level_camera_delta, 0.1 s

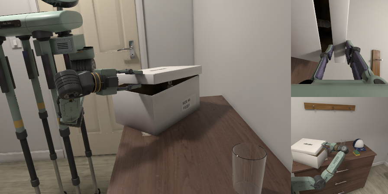R -55 207 825, 78 16 61, 5 -98 19, 35. Camera 1255, -3 32 95, 100 9 0

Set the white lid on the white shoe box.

R501508497504502504465
